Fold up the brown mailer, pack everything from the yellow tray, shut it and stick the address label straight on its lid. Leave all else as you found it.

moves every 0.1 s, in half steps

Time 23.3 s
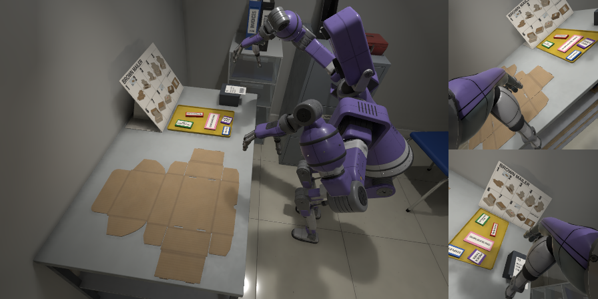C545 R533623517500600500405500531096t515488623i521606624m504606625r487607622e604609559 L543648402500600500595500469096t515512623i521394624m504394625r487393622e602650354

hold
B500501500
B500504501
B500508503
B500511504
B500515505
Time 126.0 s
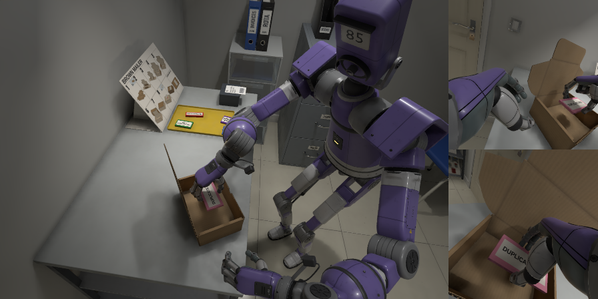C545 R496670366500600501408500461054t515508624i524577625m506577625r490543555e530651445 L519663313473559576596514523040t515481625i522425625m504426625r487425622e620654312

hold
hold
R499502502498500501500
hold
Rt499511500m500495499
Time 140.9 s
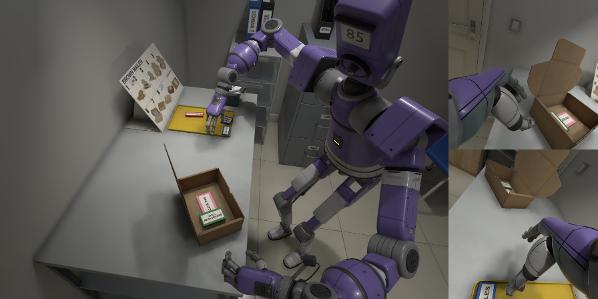C545 R501674465499600499452498413096t515491624i524602625m506603625r490540566e559595532 L519663313473559576596514523040t515481625i522425625m504426625r487425622e620654313

R518508568500494500500
R518506563502492499500
R526508576501490498500
R533512597499486498500
R536514617500486500500
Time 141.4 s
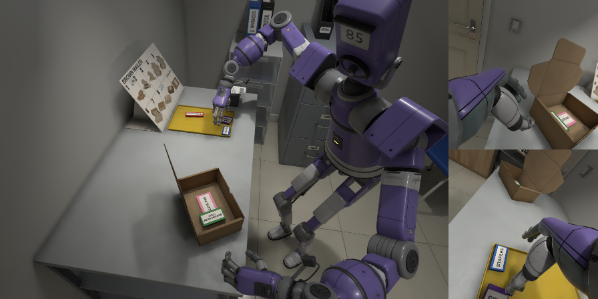C545 R507676486499600499460498408096t515491624i524602625m506603625r490540566e569588534 L519663313473559576596514523040t515481625i522425625m504426625r487425622e620654312

R538516622500484500500
R529512596500486500500
R515506550
R504502514
hold
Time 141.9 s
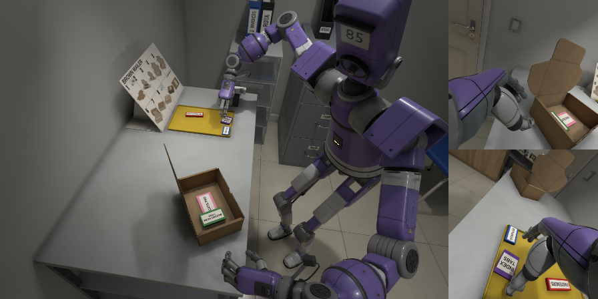C545 R512678502499600498466498406096t515491624i524602625m506603625r490540566e577589536 L519663313473559576596514523040t515481625i522425625m504426625r487425622e620654313

hold
R498528501t500507500i500496500m500495500
R496552501t500512500i500491500m500489500
R498560499t500511500i500490500m500488500
R499552498502502499500t500504500i500492500m500495500
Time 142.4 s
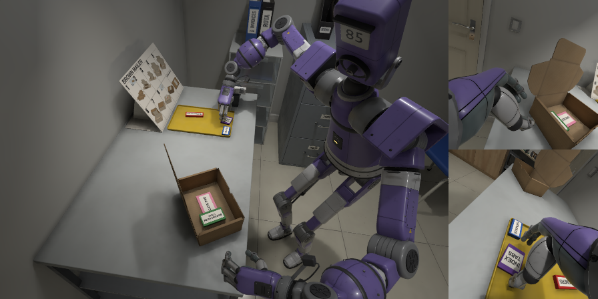C545 R512688502499600498466498406074t515503624i524592626m506592625r490540566e573593537 L519663313473559576596514523040t515481625i522425625m504426625r487425622e620654312

R501544496t500502500i500497500m500496500
R499532498t500504500i500501500m500499500
R499520498t500509500i499500500m500496500r500500499
Rt500501500i500501500m500499500r500500501
Rt500506501i500498500m500497500r500500499
Rt500506501i500497500m500496500r500500497
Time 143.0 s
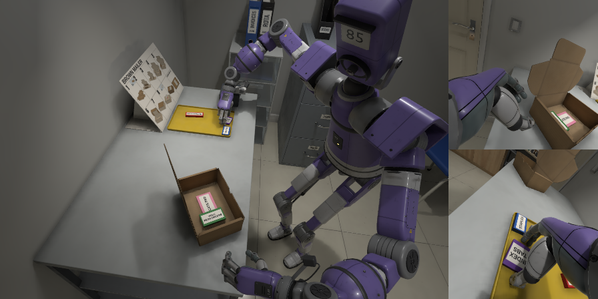C545 R512693501499600499466499406070t515505624i523591626m506589625r490540566e570596536 L519663313473559576596514523040t515481625i522425625m504426625r487425622e620654312

Rt500508500
Rt500509500i500497500m500497500r500500497
Rt500509500i500497500m500497500r500500497
Rt500509500i500496500m500496500
Rt500509500r500500497
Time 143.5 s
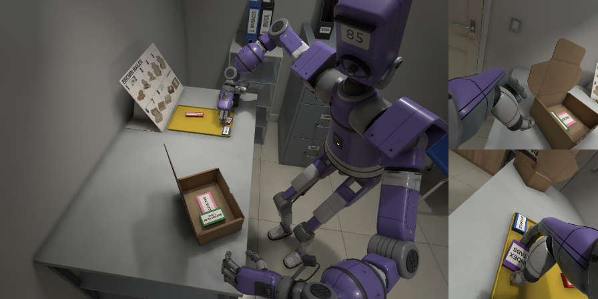C545 R512693501499600500466500406060t515509625i523586626m506584625r490541560e570596536 L519663313473559576596514523040t515481625i522425625m504426625r487425622e620654313

Rt500510499i500497499m500497499r500501497
Ri500497499m500496499
Rt501510499i500497500m500495499r500501498
Rt501510499i500496500m500495500r500501498
Rt501511499m500495500
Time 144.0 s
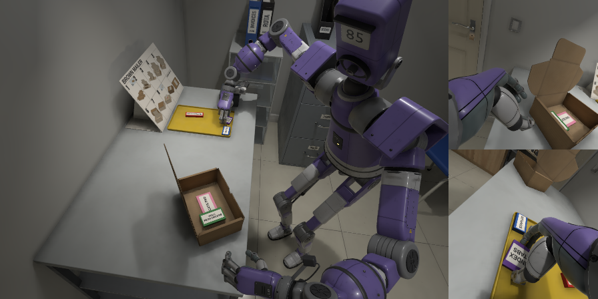C545 R512693501499600500466500406056t515511624i523583625m506583625r490542557e570596536 L519663313473559576596514523040t515481625i522425625m504426625r487425622e620654313

Rr499501499
R499500498m500495499
R499474496
R497448488498502501500
R487444450498506501500
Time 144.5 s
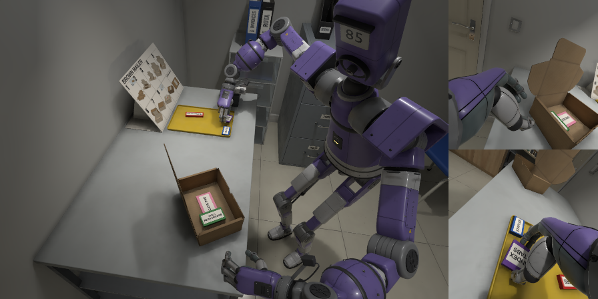C545 R511688500499600499465499406056t515512624i523583625m506582625r489543556e572594536 L519663313473559576596514523040t515481625i522425625m504426625r487425622e620654312

R474458406500512500500
R464470377500516500500
R463474380500516500500
R471480402498514501500
R477484427498512501500e466512488
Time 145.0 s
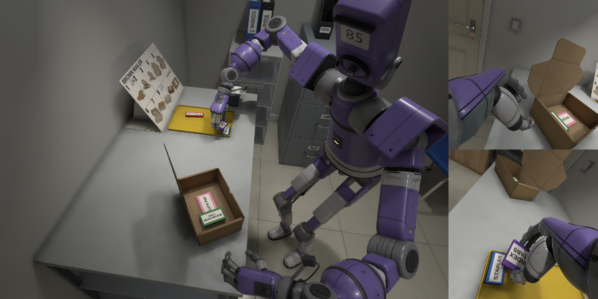C545 R503680474499600500454499411056t515512624i523583625m506583625r489543556e564594533 L519663313473559576596514523040t515481625i522425625m504426625r487425622e620654312

R478486440498510501500e473518492
R479484435500508500500
R473480412499510498500
R464476392500516500500
R457472381500520500500
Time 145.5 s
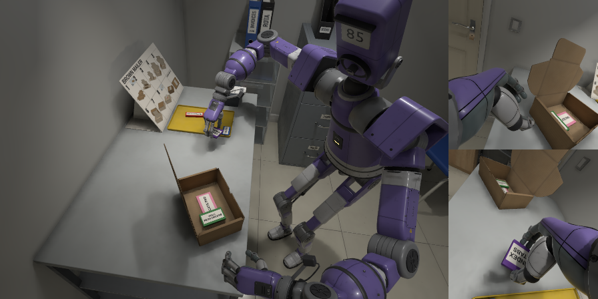C545 R497675453500600499446500416056t515512624i523583625m506583625r489543556e555611530 L519663313473559576596514523040t515481625i522425625m504426625r487425622e620654313

R456470379501520502500
R458472377501518502500
R464478375501518502500
R475482372500520500500
R490488374500524500500
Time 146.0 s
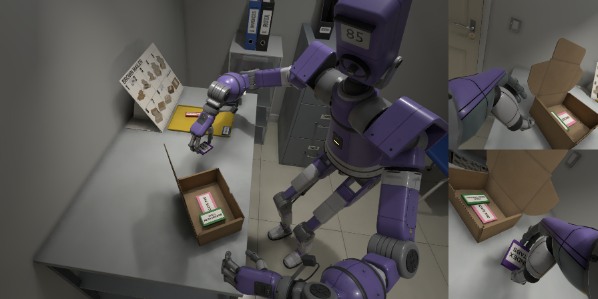C545 R486669422500600499432500427056t515512624i523583625m506582625r489543556e536641504 L519663313473559576596514523040t515481625i522425625m504426625r487425622e620654313

R505496375501528502500
R516500372501530502500e460528376
R523502372501530502500
R523502372502530501500
R523502374500532500500
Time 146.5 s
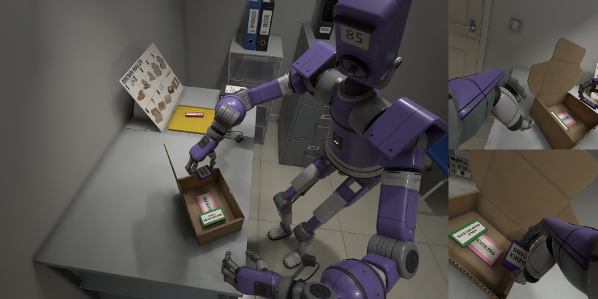C545 R489668389500600500415500447056t515512624i523583625m506582625r489543556e527648471 L519663313473559576596514523040t515481625i522425625m504426625r487425622e620654312

R522502379500530500500
R515502422501520502500
R507502469
R500502500
hold
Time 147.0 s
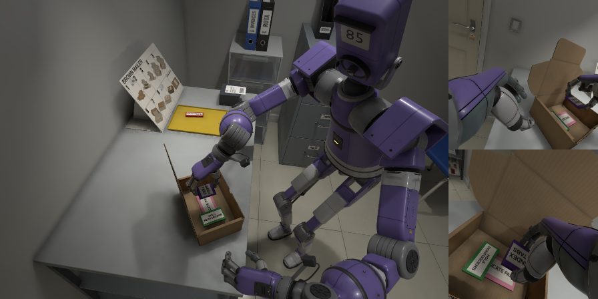C545 R492669372500600500408500461056t515512624i523583625m506582625r489543556e527648452 L519663313473559576596514523040t515481625i522425625m504426625r487425622e620654312

Rt499510499i500496500m500494499
hold
R501520502
R501554504
R501580504e515528519
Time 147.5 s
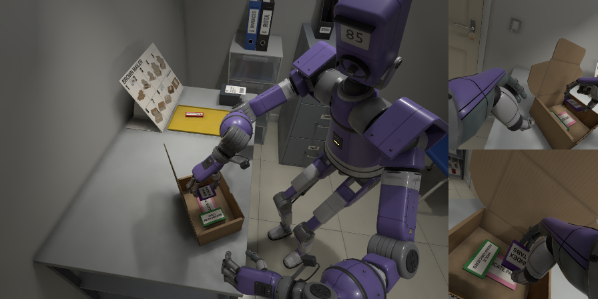C545 R493673372500600500408500460055t514512624i524583625m506582625r489543556e528650453 L519663313473559576596514523040t515481625i522425625m504426625r487425622e620654312

R501584502
R501572502
R500554500
R500534500t501510499
hold
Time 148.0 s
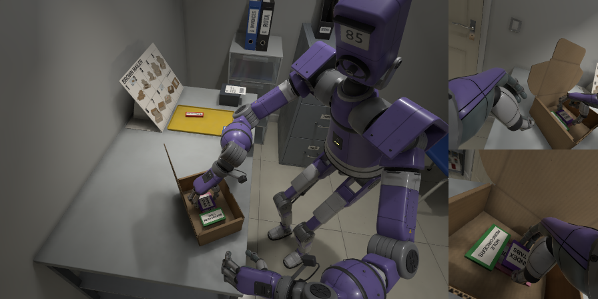C545 R492690373500600500408500460055t514512624i524583625m506582625r489543556e532656456 L519663313473559576596514523040t515481625i522425625m504426625r487425622e620655312

hold
hold
hold
Rt501505500i500498500m500497500
R500498500t499500500i500499500m500499500
Rt500499500i500501500m500501500
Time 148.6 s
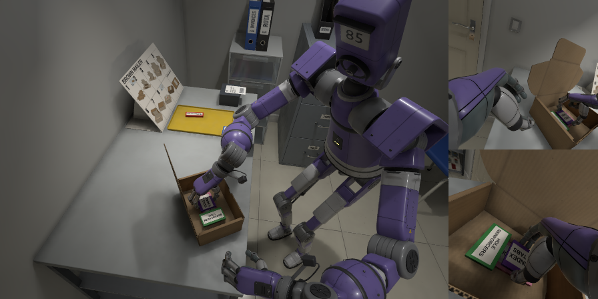C545 R493690373500600500408500460057t515511624i524583625m507583625r489543556e532656456 L519663313473559576596514523040t515481625i522425625m504426625r487425622e620655312

Rt500499500i500502500m500502500
Rt500498500i500503500m500503500
Rt500497500i500503500m500503500
Rt500491500i500508500m500508500r500499504
Rt500488500i500512500m500512500r501498506
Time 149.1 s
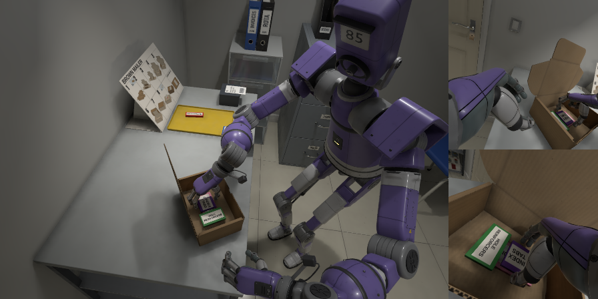C545 R492690373500600500408500460070t515505624i524590625m507590625r489542558e532656456 L519663313473559576596514523040t515481625i522425625m504426625r487425622e620655312

Ri500509500m500509500r501497507
Rr500499505
Rr500500504
hold
Rr500500502
R500498500
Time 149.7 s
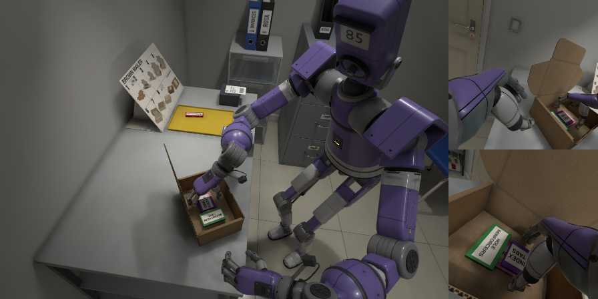C545 R493690373500600500408500460085t515497624i524597625m507596625r490540565e532656456 L519663313473559576596514523040t515481625i522425625m504426625r487425622e620655312

R500472500
R499430498
R496404507
R493404529500504500500e473462509
R487430561500510500500e479472538
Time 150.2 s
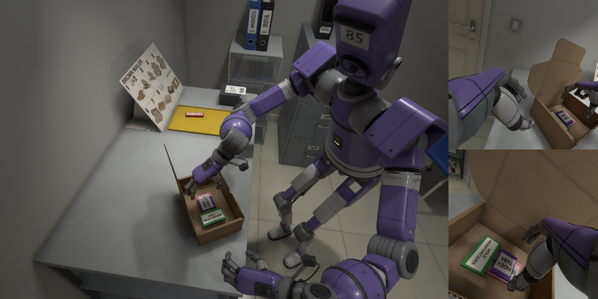C545 R492673375499600500408499461085t515497624i524597625m507596625r490540566e528650456 L519663313473559576596514523040t515481625i522425625m504426625r487425622e620655312

R479466596500514500500e491490570
R473494619501516498500e502500595
R469500628502518499500
R468500630500518500500
R470500625500516500500
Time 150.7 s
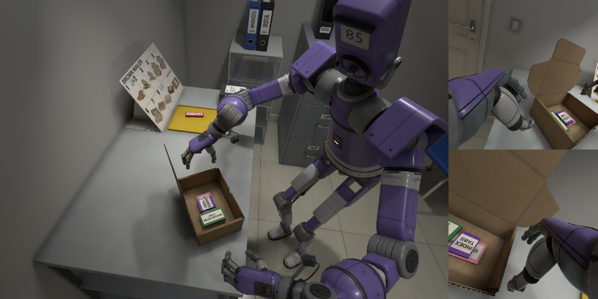C545 R485669404499600500403499475085t515497624i524597625m507596625r490540566e529649479 L519663313473559576596514523040t515481625i522425625m504426625r487425622e620655313

R470502625502512499500
R476504624502510499500e531472605
R480508623500508500500
R482512622500508500500
R482516622500508500500
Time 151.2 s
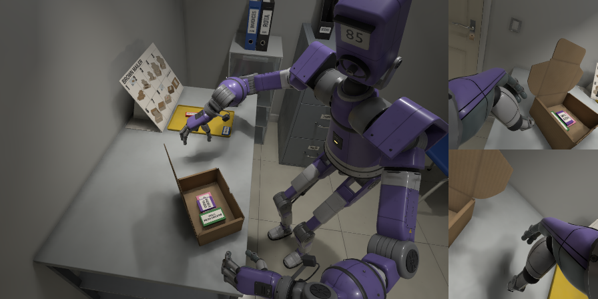C545 R480670437499600500401499484085t515497624i524597625m507596625r490540566e539642506 L519663313473559576596514523040t515481625i522425625m504426625r487425622e620654313

R483512624500508500500
R485512626500508500500
R485516624500508500500
R484518628500508500500e546386567
R485514626500506500500
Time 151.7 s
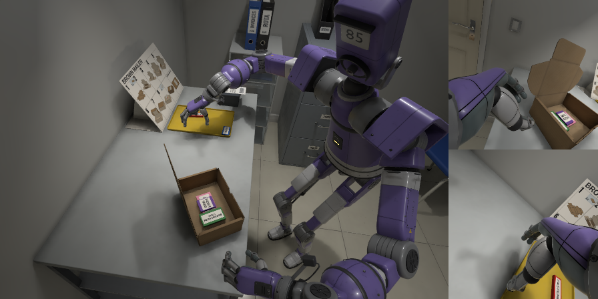C545 R476674469499600500400499491085t515497624i524597625m507596625r490540566e552622527 L519663313473559576596514523040t515481625i522425625m504426625r487425622e620655313

R484508628500506500500
R479506627500508500500
R478508630500508500500
R478510632500508500500
R485508601501506502500
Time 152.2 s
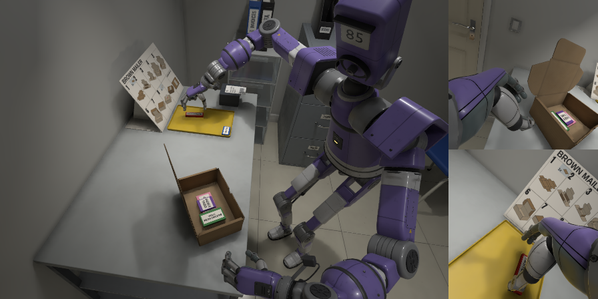C545 R471677503499600500400499497085t515497624i524597625m507596625r490540566e557594530 L519663313473559576596514523040t515481625i522425625m504426625r487425622e620654313

R493502553
R499502513
hold
hold
hold
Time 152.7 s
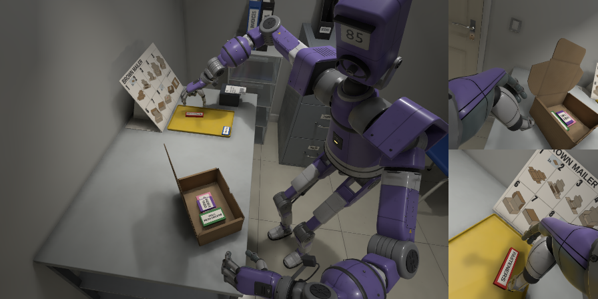C545 R470677510498600500400498498085t515497624i524597625m507596625r490540566e557592530 L519663313473559576596514523040t515481625i522425625m504426625r487425622e620654312

hold
R501500498
hold
hold
hold
R499526502t500495500i500505500m500506500
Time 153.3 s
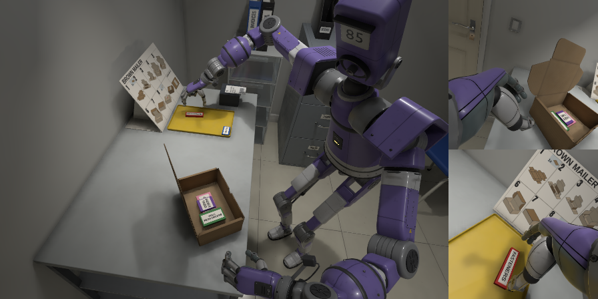C545 R470677509498600500400498498085t515497624i524597625m507596625r490540566e557592530 L519663313473559576596514523040t515481625i522425625m504426625r487425622e620654312

R499552502t500491499i500509499m500510500
R500566500
R498560499
R499548498
R498534501
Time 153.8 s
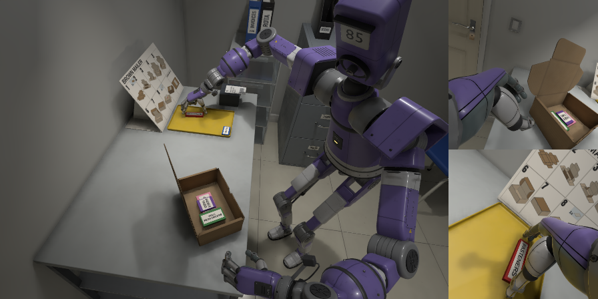C545 R470691509499600500400499498096t515488623i524606624m507606625r490540566e556605531 L519663313473559576596514523040t515481625i522425625m504426625r487425622e620654312

R498518501500500500500
hold
R500502500
hold
Rt500502501i500497501m500497500
Rt500504501i500495501m500495500
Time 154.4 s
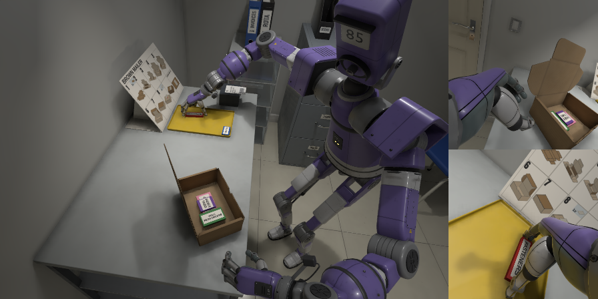C545 R470693509498600500400498498096t515488623i524604625m507606625r490540566e556607531 L519663313473559576596514523040t515481625i522425625m504426625r487425622e620654312

hold
Rt500507501i500495500m500494500
Rt500502501i500499500m500494501
Rm500494501
Ri500500501m500494501
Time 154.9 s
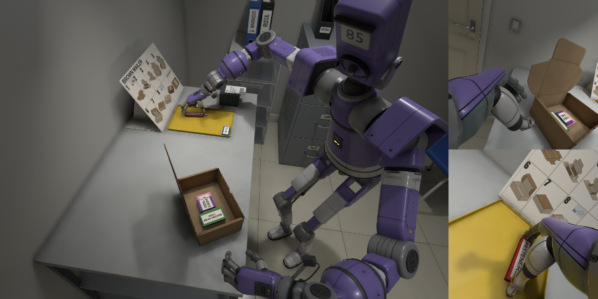C545 R470693509498600500400498498096t515490624i524601625m507601625r490540566e556607531 L519663313473559576596514523040t515481625i522425625m504426625r487425622e620654312

Ri500498500m500499500
Rt500507502i500496501m500498500r500500499
Rt500512503i500494501m500496501r500500497
Rm500495501
Rr500500497
Ri499495501m500494500r500500497
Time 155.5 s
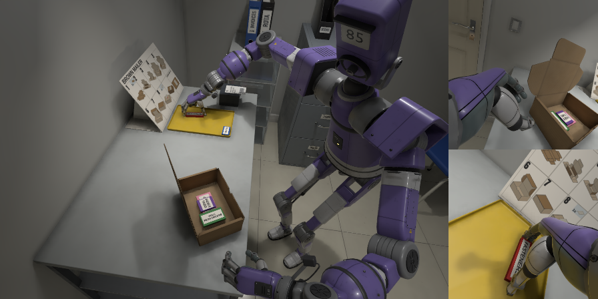C545 R470693509498600500400498498093t514492624i524600626m507600625r490540563e556607531 L519663313473559576596514523040t515481625i522425625m504426625r487425622e620654312

hold
Rr500500497
hold
Rt501510502r500501497
hold
R500498500
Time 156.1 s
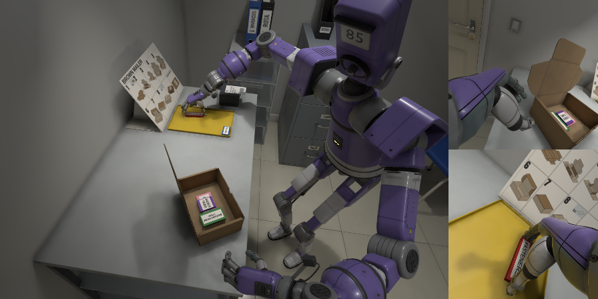C545 R470693509498600500400498498092t515492624i524600626m507600625r490541558e556607531 L519663313473559576596514523040t515481625i522425625m504426625r487425622e620654312

R499474498t501509502r500501498
R501448489
R509440454500498500500
R519454414500494500500
R522468387500492500500
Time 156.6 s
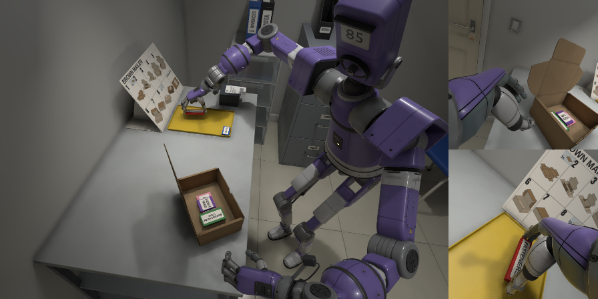C545 R472683500498600500400498496092t515492624i524600626m507599625r490542556e556600531 L519662313473559576596514523040t515481625i522425625m504426625r487425622e620654312

R521478381499492498500
R519478381499492498500
R517474382500492500500t499509502i500495501r500501500
R518474380500492500500e473610468
R522478379500494500500e463604452
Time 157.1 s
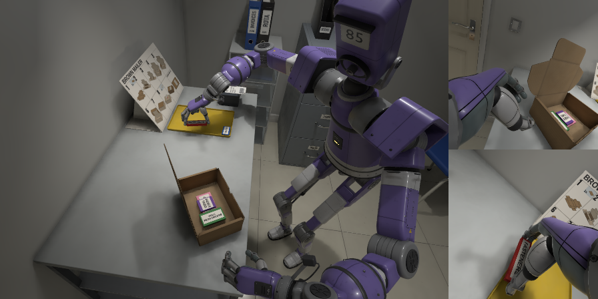C545 R476677470499600500401499490092t515492624i524599626m507599625r490543556e553621528 L519663313473559576596514523040t515481625i522425625m504426625r487425622e620655312

R527478373500492500500e454596435
R529478371500492500500e449586422
R526478376500492500500
R524478378499492498500
R526478378499492498500
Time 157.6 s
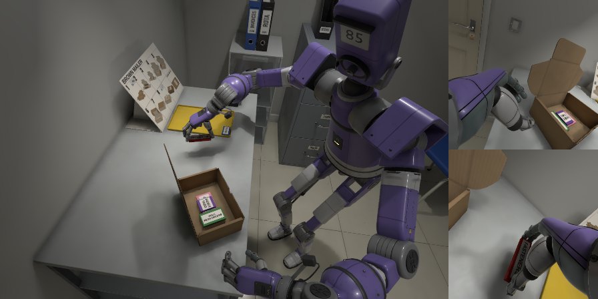C545 R483671437499600500401499483092t514492624i524599626m507599625r490543556e540642508 L519663313473559576596514523040t515481625i522425625m504426625r487425622e620655312

R526482378500492500500
R526486376500492500500
R526490376500490500500
R528494377500488500500e470510392
R531500378500488500500e479504394
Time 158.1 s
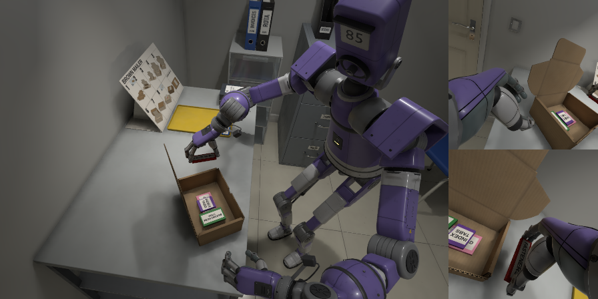C545 R489668405500600500403500475092t514492624i524599626m507599625r490543556e529649479 L519663313473559576596514523040t515481625i522425625m504426625r487425622e620655312

R528502375500488500500e486502392
R525506374498488501500e493500392
R524506376498488501500e498496395
R524504376498488501500e503490394
R526502376498488501500e510484396
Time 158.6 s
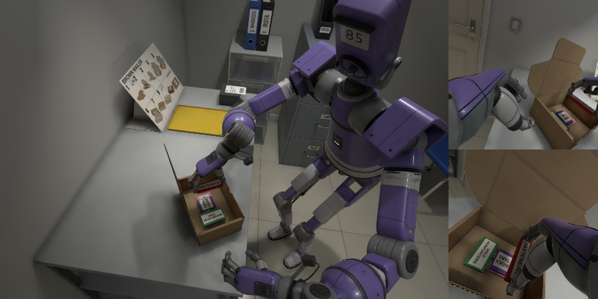C545 R496669372500600501406500465092t514492624i524599626m507599625r490543556e527648451 L519663313473559576596514523040t515481625i522425625m504426625r487425622e620655312

R526504386498490501500
R517504430500494500500
R506502474
hold
hold
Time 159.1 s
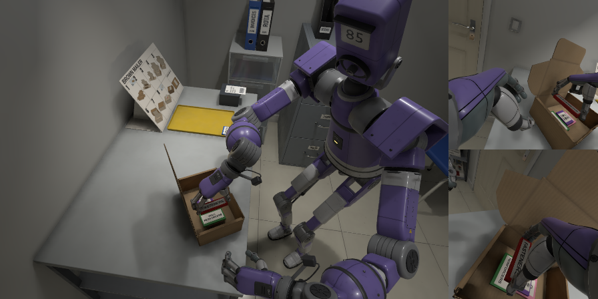C545 R499669356500600501408500460092t514492624i524599626m507599625r490543556e529646437 L519663313473559576596514523040t515481625i522425625m504426625r487425622e620654312

hold
hold
R499500502
hold
R498500501
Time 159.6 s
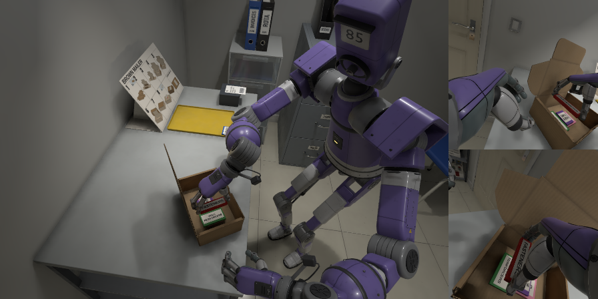C545 R499669357500600500408500460092t514492624i524599626m507599625r490543556e529646438 L519663313473559576596514523040t515481625i522425625m504426625r487425622e620654312

hold
hold
hold
R500530500
R502560499
R502576501
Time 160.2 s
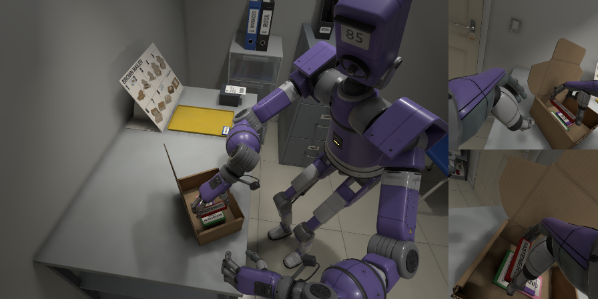C545 R499677357500600501408500460092t514492624i524599626m507599625r490543556e531649439 L519663313473559576596514523040t515481625i522425625m504426625r487425622e620654312

R502566501t501508502i500495501m499495501
R502552501
R501538502
R500520500
hold
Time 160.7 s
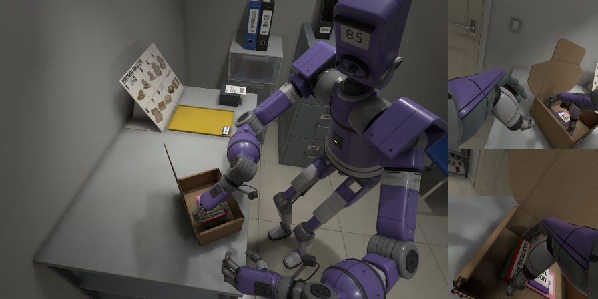C545 R499688357500600500408500460092t515492624i524599626m506599626r490543556e534654440 L519663313473559576596514523040t515481625i522425625m504426625r487425622e620654312

R500500500
hold
Rt500507502i500496501m500497500
R500498500t500502501i500499500m500499500
Rt500499500i500501500m500501500
Ri500502500m500501500
R500498500t500499499m500502500
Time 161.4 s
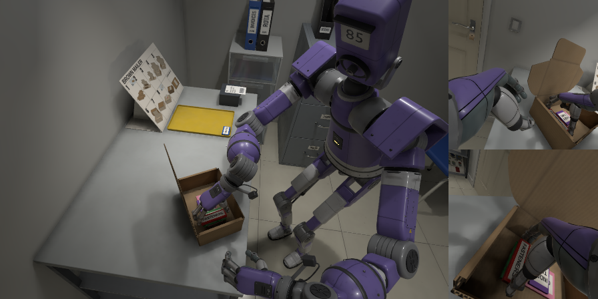C545 R499687357500600500408500460095t515491624i524601626m506600626r490543556e534654441 L519663313473559576596514523040t515481625i522425625m504426625r487425622e620654312

Rt500497499i500503499m500504500
Ri500504499m500505500r500499502
Rm500504500r500499505
Rm500503500r500497506
Rr500498506
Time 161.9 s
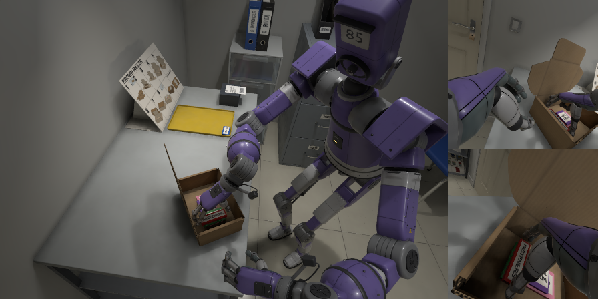C545 R499687357500600500408500460096t515487623i524605624m506606626r490541561e534654441 L519663313473559576596514523040t515481625i522425625m504426625r487425622e620654312

Rr500499505
hold
Rr500500502
hold
Rr500500501
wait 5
R500490500
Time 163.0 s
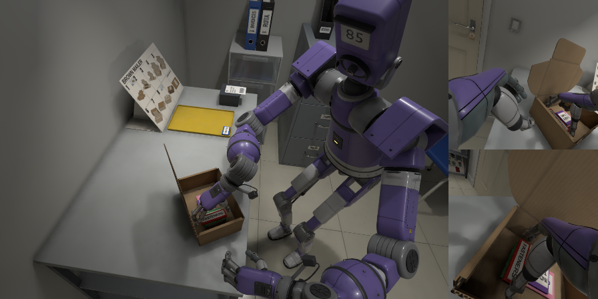C545 R499687357500600500408500460096t515487623i524605624m506606626r490540566e534654440 L519663313473559576596514523040t515481625i522425625m504426625r487425622e620654312

R498452501e483478498
R496412509e473464499
R489408536499504498500e472466518
R479430570499508498500
R470464599501512498500
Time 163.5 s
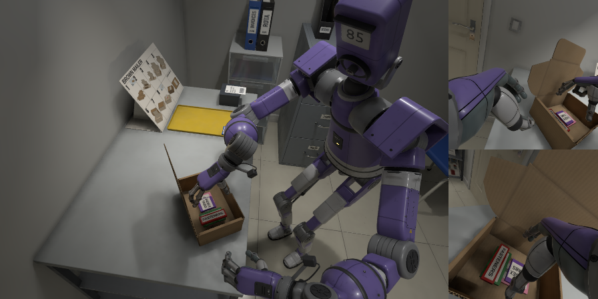C545 R496669366500600500407500464096t515487623i524605624m506606626r490540566e528648444 L519663313473559576596514523040t515481625i522425625m504426625r487425622e620654313

R467488618501514498500
R462502625501516496500
R459500628501516496500e497502606
R459502628501516496500e501496607
R463502629501516498500e509494605
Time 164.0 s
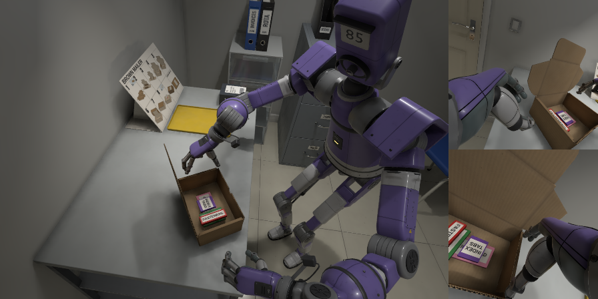C545 R487669399503600500403503477096t515487623i524605624m506606626r490540566e527649470 L519663313473559576596514523040t515481625i522425625m504426625r487425622e620655313

R476502632501518498500e519494607
R490504631501518498500e528490606
R507506630501520496500
R522508626501520496500
R531510628503522495500
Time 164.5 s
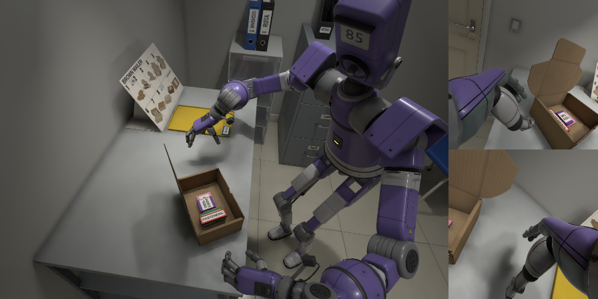C545 R488670433505600499400505494096t515487623i524605624m506606626r490540566e536646498 L519663313473559576596514523040t515481625i522425625m504426625r487425622e620655312

R531512626503520495500
R529516627501520496500e566432613
R529520621501520496500e567406609
R525520605501518498500
R523518587501514498500
